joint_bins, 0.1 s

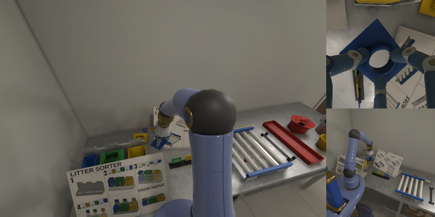R joints 2 18 3 114 8 38 23, 509 37 224, 18 11 -98, 88 -47 11, 33, tips 0 -26 145, 20 12 145, -22 12 145. Torso joints 590. Base. Camera 24 131 828, 77 -18 -61, -23 -97 0

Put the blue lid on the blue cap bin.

128 128 128 128 128 128 128 34 128 128 128 128 128 128 128 128 128 128 128 144 128
